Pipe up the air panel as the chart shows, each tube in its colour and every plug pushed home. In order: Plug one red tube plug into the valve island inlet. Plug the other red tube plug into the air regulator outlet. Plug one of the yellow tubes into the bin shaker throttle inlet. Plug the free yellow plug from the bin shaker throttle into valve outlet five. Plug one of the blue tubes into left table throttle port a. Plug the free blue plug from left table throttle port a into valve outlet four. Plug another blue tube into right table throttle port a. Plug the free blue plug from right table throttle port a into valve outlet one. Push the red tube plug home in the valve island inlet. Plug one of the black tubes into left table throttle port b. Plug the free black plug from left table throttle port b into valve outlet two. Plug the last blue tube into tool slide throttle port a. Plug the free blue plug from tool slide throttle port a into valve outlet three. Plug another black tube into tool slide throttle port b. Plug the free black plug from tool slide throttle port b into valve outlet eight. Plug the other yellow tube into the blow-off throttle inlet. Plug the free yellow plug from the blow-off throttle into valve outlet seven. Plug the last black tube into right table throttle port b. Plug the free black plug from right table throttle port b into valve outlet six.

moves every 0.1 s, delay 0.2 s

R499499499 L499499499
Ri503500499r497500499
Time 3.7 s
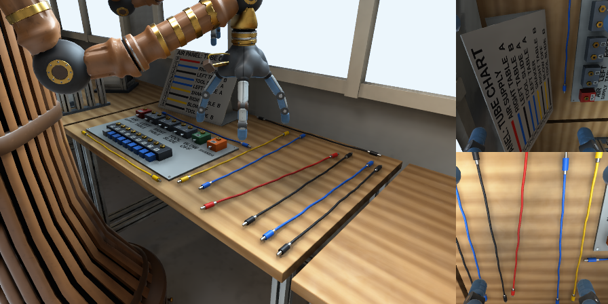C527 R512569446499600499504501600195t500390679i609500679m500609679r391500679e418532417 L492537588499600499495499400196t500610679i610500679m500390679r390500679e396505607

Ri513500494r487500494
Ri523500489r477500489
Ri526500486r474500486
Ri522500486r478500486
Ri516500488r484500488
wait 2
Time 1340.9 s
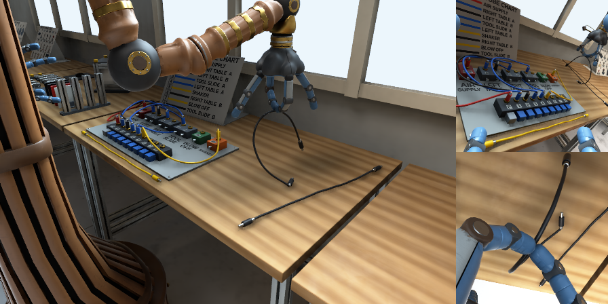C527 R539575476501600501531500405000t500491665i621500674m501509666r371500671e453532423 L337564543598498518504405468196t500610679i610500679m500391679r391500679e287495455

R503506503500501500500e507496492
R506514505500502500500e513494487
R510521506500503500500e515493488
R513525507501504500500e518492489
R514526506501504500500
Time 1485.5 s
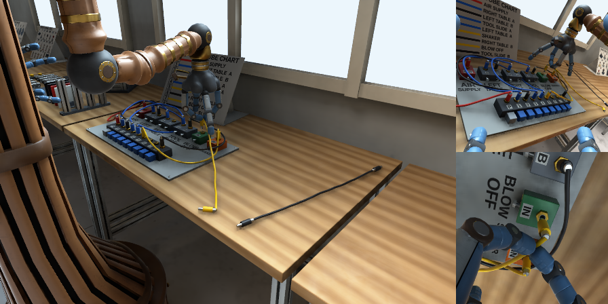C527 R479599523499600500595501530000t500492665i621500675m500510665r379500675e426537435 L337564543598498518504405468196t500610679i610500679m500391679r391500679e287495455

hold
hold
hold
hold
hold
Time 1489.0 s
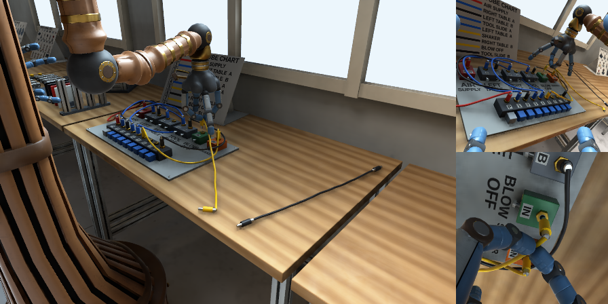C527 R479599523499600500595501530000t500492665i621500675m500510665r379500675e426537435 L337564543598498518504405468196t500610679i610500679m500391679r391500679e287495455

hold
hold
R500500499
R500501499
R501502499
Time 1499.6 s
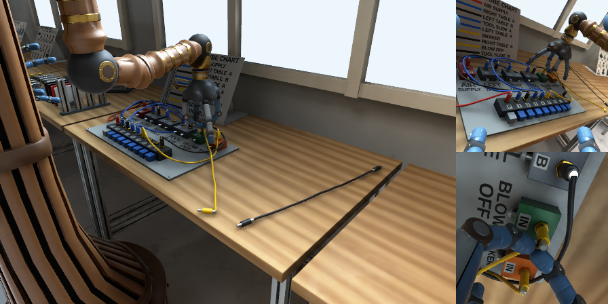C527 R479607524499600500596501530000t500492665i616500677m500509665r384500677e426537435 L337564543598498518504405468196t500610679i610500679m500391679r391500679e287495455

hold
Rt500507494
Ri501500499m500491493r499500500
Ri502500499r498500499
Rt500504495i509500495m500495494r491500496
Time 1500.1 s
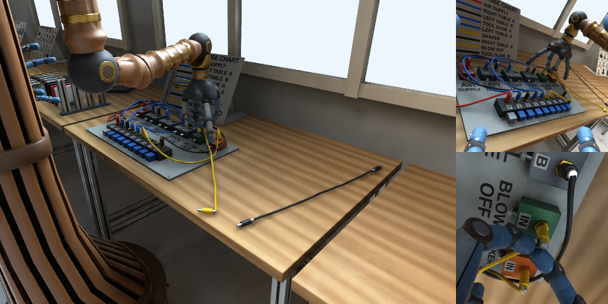C527 R479606524499600500596501530000t500491666i616500677m500510665r384500677e426537435 L337564543598498518504405468196t500610679i610500679m500391679r391500679e287495455

Rt500498497i517500491m500501497r481500489
Rt500493498i522500487m500505498r481500488
Ri518500489m500506499r484500489
Rt500494500i515500489m501506500r486500490
Rt500498500m501503501
Rm500501500r494500495
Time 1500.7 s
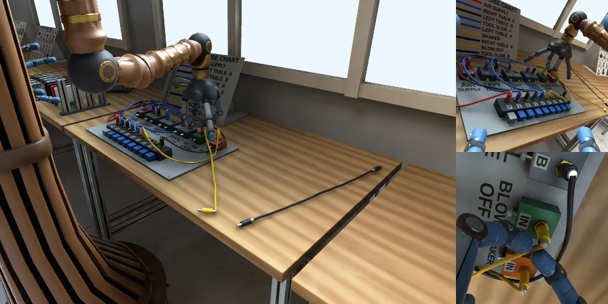C527 R479607524499600500595501530008t500486663i637500665m499513662r364500665e426537436 L337564543598498518504405468196t500610679i610500679m500391679r391500679e287495455

hold
R500499499i502500498
R500498499
R500497500
R501495500
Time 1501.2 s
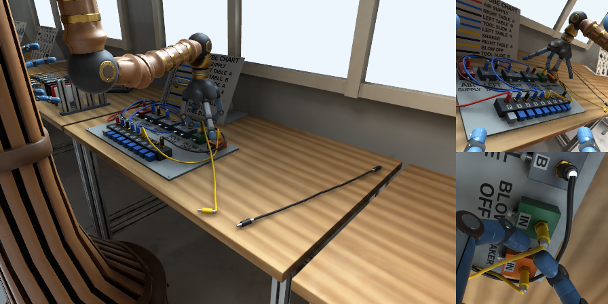C527 R479606524499600500595501530013t500484663i644500659m500516663r355500658e426537435 L337564543598498518504405468196t500610679i610500679m500391679r391500679e287495455

R501492500i503500497
R501491500
R500492500
R500493500
hold
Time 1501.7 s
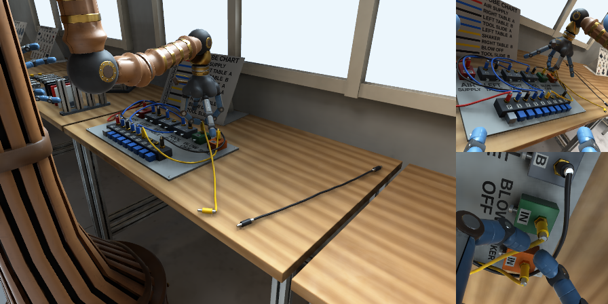C527 R479603524499600500595501530013t500484663i644500660m500516663r354500658e426537436 L337564543598498518504405468196t500610679i610500679m500391679r391500679e287495455

hold
R500500500
hold
Rt500503500i502500498m500497500
R500500501t500505500m500495500
R500500502t500505500
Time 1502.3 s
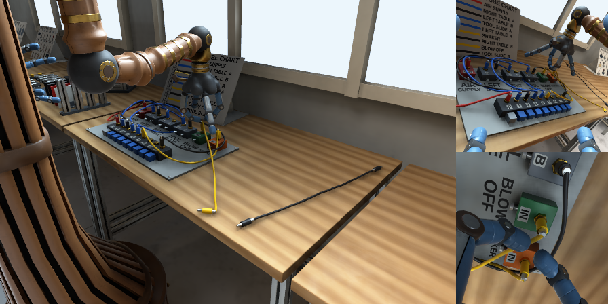C527 R479601524499600500596501530013t500484663i644500660m500516663r354500658e426537436 L337564543598498518504405468196t500610679i610500679m500391679r391500679e287495455

R499500503t500505500i503500497m500495500
R499499504t500505500m500495500
R499499504t500505500m500495500
R499500504t500501499m500498499
R499500504t500503497i501500499m500495496r504500504
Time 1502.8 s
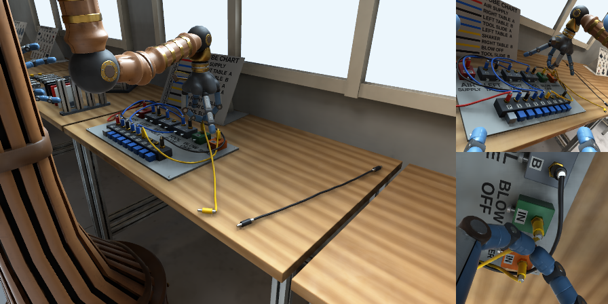C527 R479601525499600500595501530000t500491663i642500661m500509663r354500658e426537437 L337564543598498518504405468196t500610679i610500679m500391679r391500679e287495455

R499499504t500504496i497500502m500494495r508500506
Ri495500504
R500499501t500504498i495500504r508500506
Ri497500502r508500506
Rr508500505
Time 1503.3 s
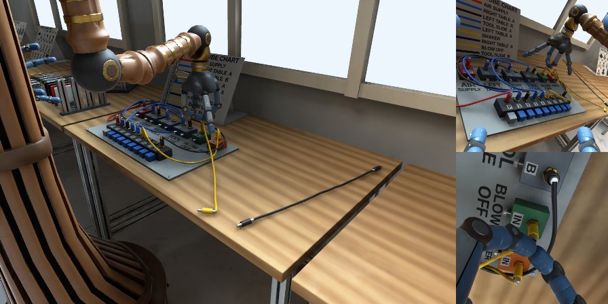C527 R478601527499600500595501530000t500493662i635500667m500508662r362500664e426537439 L337564543598498518504405468196t500610679i610500679m500391679r391500679e287495455

Ri499500500r508500505
Rr508500505
R500500500i503500498r507500504
R500501500r507500504
hold
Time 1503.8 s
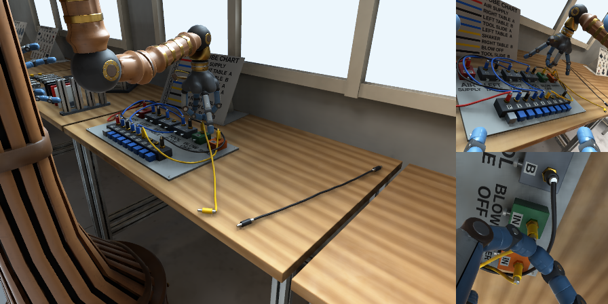C527 R478601527499600500595501530000t500493663i627500672m500508663r373500671e426537439 L337564543598498518504405468196t500610679i610500679m500391679r391500679e287495455

R500502500
R500503500
R500504500
R500504500
R500503500
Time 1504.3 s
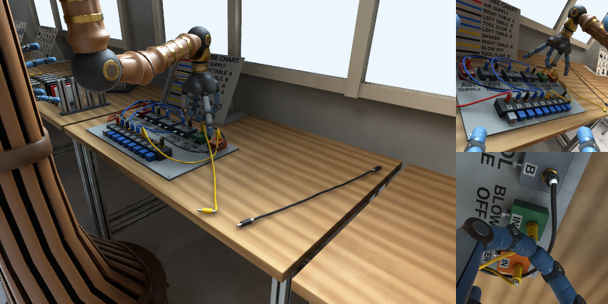C527 R478602528499600500595501530000t500493663i630500670m500508663r379500674e426537439 L337564543598498518504405468196t500610679i610500679m500391679r391500679e287495455

R500503499
R500504499
R500505499
R500506500
R501506500
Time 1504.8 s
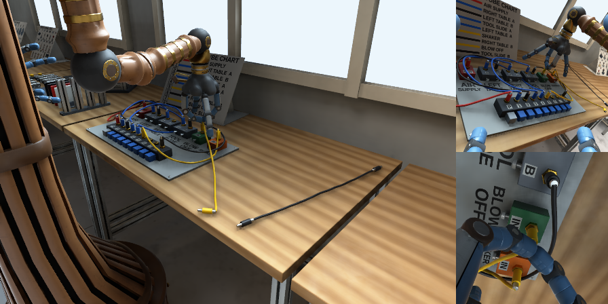C527 R478603528499600500595501530000t500494662i630500670m500508662r379500674e426537439 L337564543598498518504405468196t500610679i610500679m500391679r391500679e287495455

R500506499
R500507499
R500508499500499500500
R500508499
R500507499500500500500
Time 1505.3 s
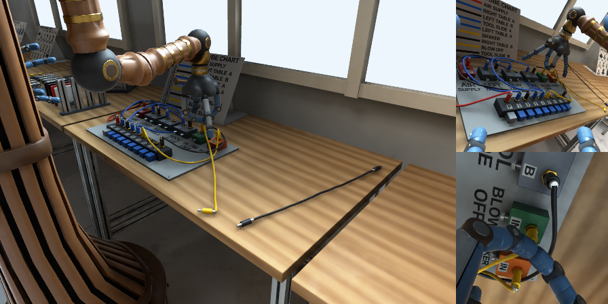C527 R478604528499600500595501530000t500494661i630500670m500508661r379500674e426537439 L337564543598498518504405468196t500610679i610500679m500391679r391500679e287495455

hold
hold
R500503499
R500500499
R500496499
R500491499
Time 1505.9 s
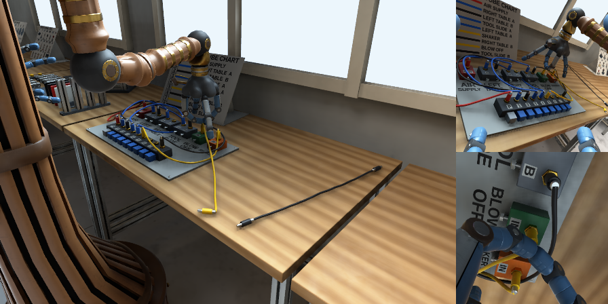C527 R478605528500600500595500530000t500494661i630500670m500508661r379500674e426537439 L337564543598498518504405468196t500610679i610500679m500391679r391500679e287495455

R500488499
R500488498
R500491499
R500493500
hold
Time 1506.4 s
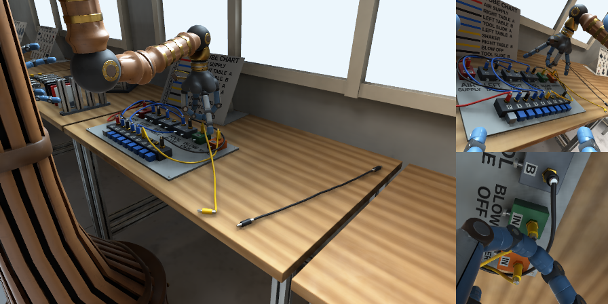C527 R478600527500600500595500530000t500494662i630500670m500508662r379500674e426537438 L337564543598498518504405468196t500610679i610500679m500391679r391500679e287495455

hold
hold
R501500500
hold
R501500500
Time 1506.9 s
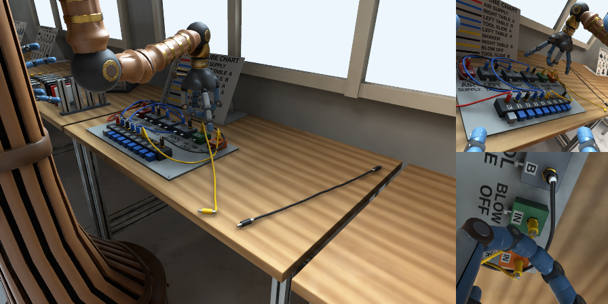C527 R478599527499600500595500530000t500494662i630500670m500508662r379500674e426537439 L337564543598498518504405468196t500610679i610500679m500391679r391500679e287495455

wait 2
R500500500
hold
R500499499500499500500i503500498
R501496493500496500500t500499499i505500496m500498498r494500497
R502493486500492500500t500493500i509500493m500505500r485500491
R502489478500487500500t500489501m500509501r484500490e501500481
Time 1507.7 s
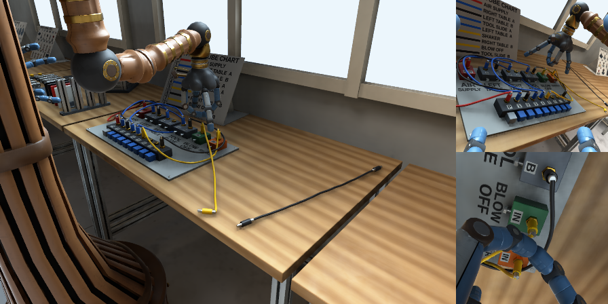C527 R479598527499600500595500531000t500494662i631500670m500508662r379500674e426537439 L337564543598498518504405468196t500610679i610500679m500391679r391500679e287495455

R502485473500483500500t500491501i509500493m500509501r484500489
R503484471500482500500r487500490
R505486470500482500500
R505488471499482500500i505500496
R505491471499482500500i505500496m500501500
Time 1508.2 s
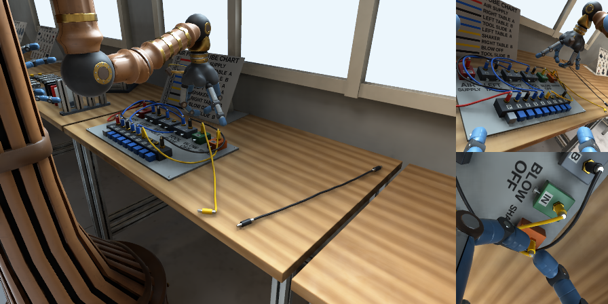C527 R480591514500600501582500557014t500483663i637500665m500517663r357500660e426537429 L337564543598498518504405468196t500610679i610500679m500391679r391500679e287495455

R504494472499482501500i505500496
R504496472499483501500i505500495
R504498473500483500500i504500496
R503501473500482500500i504500496
R503502472500482500500
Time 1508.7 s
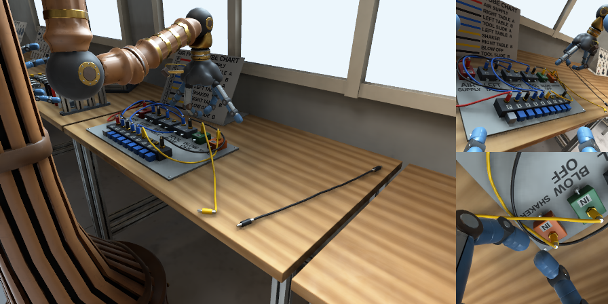C527 R482587499499600500558500581015t500483663i642500661m500518663r354500658e424535416 L337564543598498518504405468196t500610679i610500679m500391679r391500679e287495455

R503503472500482500500e503491471
R504503472499482500500
R505502472499482500500
R506502472500483500500i505500496
R506503471500483500500
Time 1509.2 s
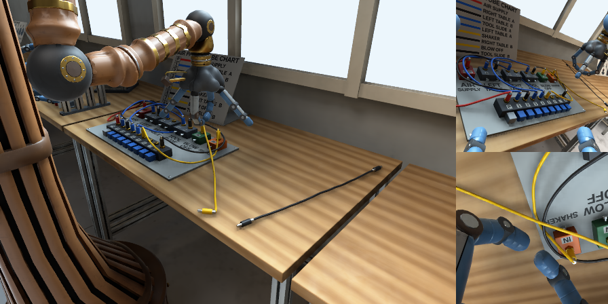C527 R484588483500600499527501596016t500483663i642500661m500518663r354500658e425531401 L337564543598498518504405468196t500610679i610500679m500391679r391500679e287495455

R505503472500482500500
R505503474500482500500i501500499
R505504475500482500500
R504505475500482500500
R504505476500482500500
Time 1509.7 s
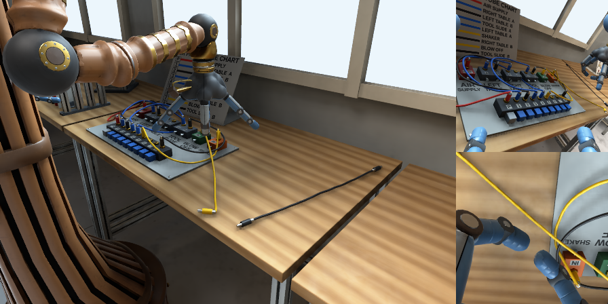C527 R487590468500600499493501600016t500483663i646500657m500518663r354500658e426524386 L337564543598498518504405468196t500610679i610500679m500391679r391500679e287495455

R504504476500483500500e510480472
R504504476500483500500
R504505476500482500500
R504506477500482500500
R505506477500482500500
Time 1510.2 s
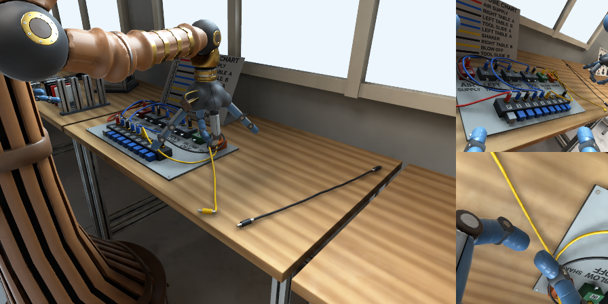C527 R489593454500600499459501591016t500483663i646500657m500518663r354500658e430514371 L337564543598498518504405468196t500610679i610500679m500391679r391500679e287495455

R505507477500482500500
R504509477500482500500
R504511477500483500500
R505512479500483500500
R505513480500482500500e503487489
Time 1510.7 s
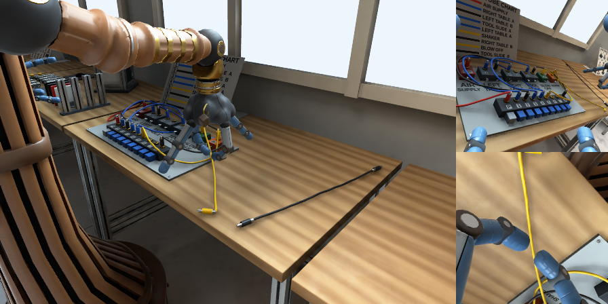C527 R492597441500600499431501572016t500483663i646500657m500518663r354500658e436502359 L337564543598498518504405468196t500610679i610500679m500391679r391500679e287495455

R504514481500482500500e493494494
R503514481500482500500e490497496
R503513483500483500500e490498497
R502514485500483500500e490501499
R501514486500484500500e490501499
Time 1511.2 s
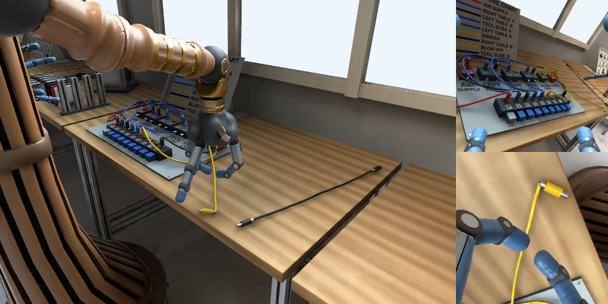C527 R494605430500600499410501544016t500483663i646500657m500518663r354500658e437496353 L337564543598498518504405468196t500610679i610500679m500391679r391500679e287495455

R500514488500488499500
R500514490500491499500
R500514493500492500500
R500515494499493500500
R500512496499495500500
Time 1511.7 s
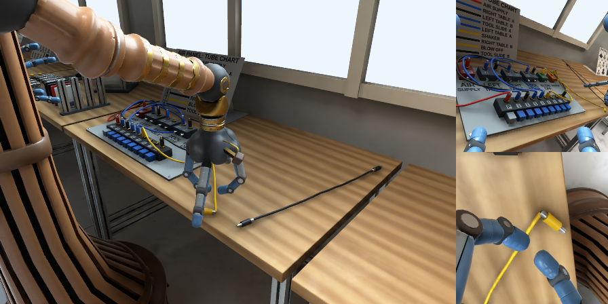C527 R495613423501600500402501521016t500483663i646500657m500518663r354500658e435495352 L337564543598498518504405468196t500610679i610500679m500391679r391500679e287495455

R500508498500496500500
hold
hold
hold
hold
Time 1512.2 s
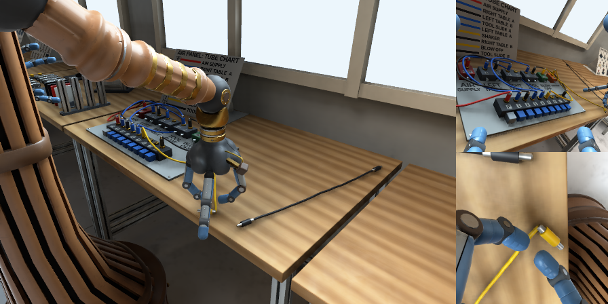C527 R495617421501600500401501513016t500483663i646500657m500518663r354500658e438494352 L337564543598498518504405468196t500610679i610500679m500391679r391500679e287495455

R500500501
R499500502
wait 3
R500502502
R501504502
R501506502
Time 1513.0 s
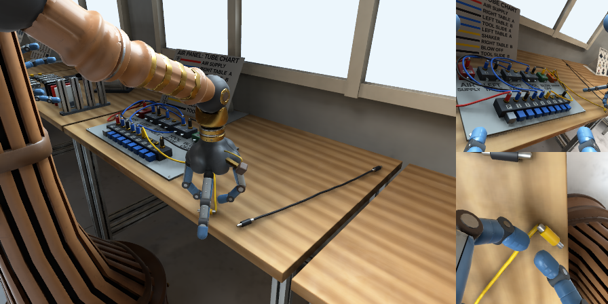C527 R494618421501600500401501513016t500483663i646500657m500518663r354500658e437495352 L337564543598498518504405468196t500610679i610500679m500391679r391500679e287495455

R501507502
R501507502e498506504
R501505502
R500504502
R500504501
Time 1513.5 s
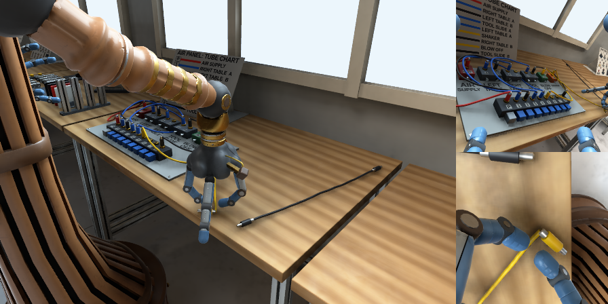C527 R495621422501600500401501513016t500483663i646500657m500518663r354500658e438497354 L337564543598498518504405468196t500610679i610500679m500391679r391500679e287495455

R500504501
R500504501
hold
R500501501
hold
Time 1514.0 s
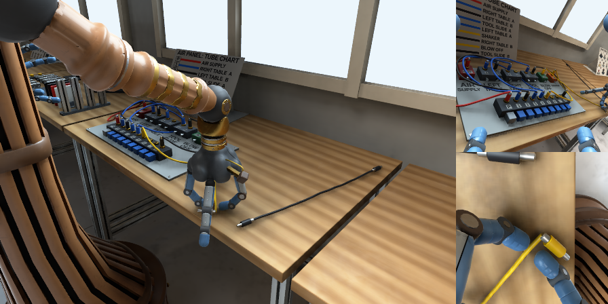C527 R495623422501600500401501513016t500483663i646500657m500518663r354500658e438498355 L337564543598498518504405468196t500610679i610500679m500391679r391500679e287495455

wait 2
Rt500505500m500495500
hold
Rt500505500
Rt500505500m500495500
Rt500505500m500495500
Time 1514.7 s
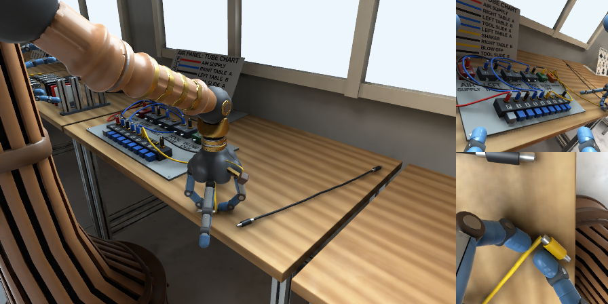C527 R495624422501600500401501513009t500486663i646500657m500515663r354500658e438498355 L337564543598498518504405468196t500610679i610500679m500391679r391500679e287495455

Rt500505500m500495500
Rt500506499m500494499
Rt500506499m501493500
Rt500502497m501496497
Rt500505495i497500503m501492494r502500502
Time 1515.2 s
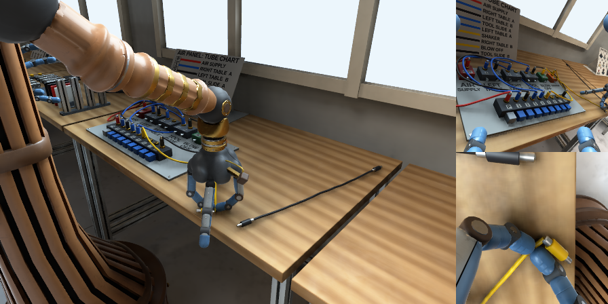C527 R495624422501600500401501513000t500491665i646500657m499511665r354500658e438498355 L337564543598498518504405468196t500610679i610500679m500391679r391500679e287495455

Rt500507494i493500506m500490492r506500505
Ri493500506r509500508
Ri492500506r509500507
Ri492500506m501491494r508500506
Ri492500506r507500505
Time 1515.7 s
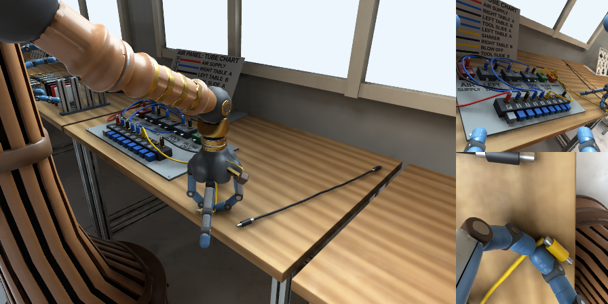C527 R495624422501600500401501513000t500492665i641500662m499510665r359500662e438498355 L337564543598498518504405468196t500610679i610500679m500391679r391500679e287495455

Ri492500505r507500505
R500499501i492500505r507500504
R500498501
R500496501i494500504r505500503
R500493501i495500503r507500504
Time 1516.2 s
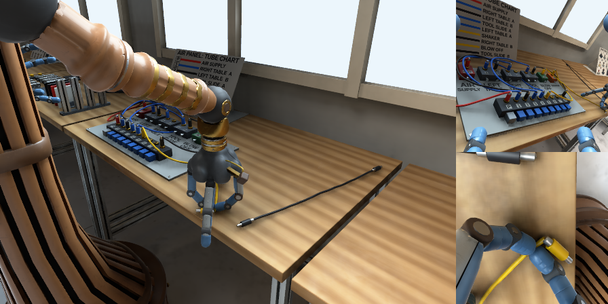C527 R495624422501600500401501513000t500492665i629500670m499510665r368500668e438498355 L337564543598498518504405468196t500610679i610500679m500391679r391500679e287495455

R500490502r507500504
R500489502
R500488503i499500500r504500502
R499487503i499500500
R499486504i499500500e493499498
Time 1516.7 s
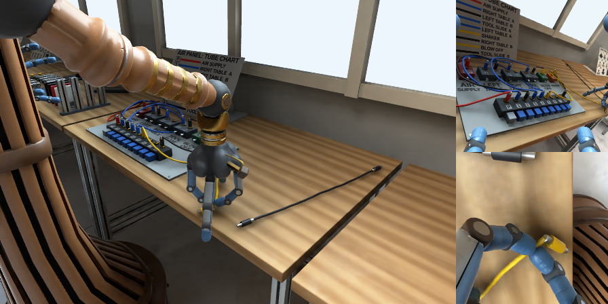C527 R495620422501600500401501513000t500492665i623500674m499510665r377500674e438496353 L337564543598498518504405468196t500610679i610500679m500391679r391500679e287495455

R499484504i499500500e484505502
R499482505e484505502
R499482506
R499484507
R500488505
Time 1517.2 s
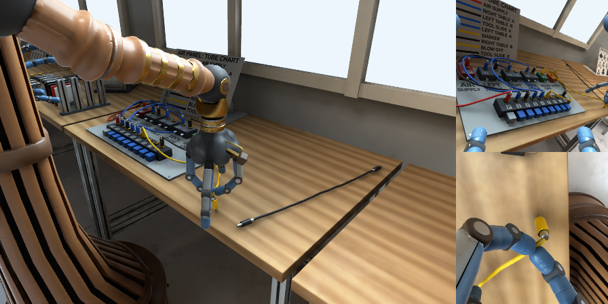C527 R495611423501600500401501513000t500492665i621500674m499510665r379500674e432496353 L337564543598498518504405468196t500610679i610500679m500391679r391500679e287495455

R501492504
hold
hold
hold
hold
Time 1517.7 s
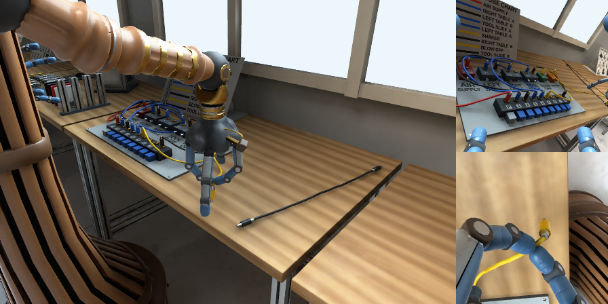C527 R495606425501600500401501513000t500492665i621500674m500510665r379500674e433495352 L337564543598498518504406468196t500610679i610500679m500391679r391500679e287495455

hold
hold
hold
hold
hold
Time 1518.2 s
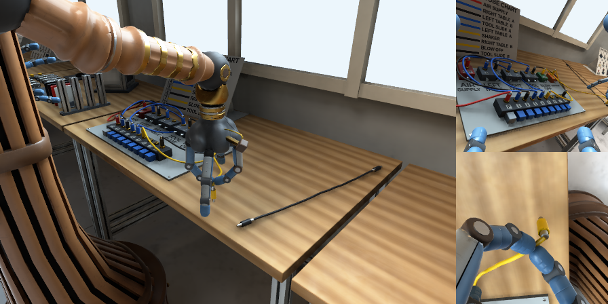C527 R495606425501600500401501513000t500492665i621500674m500510665r379500674e433495352 L337564543598498518504405468196t500610679i610500679m500391679r391500679e287495455

hold
hold
hold
hold
hold
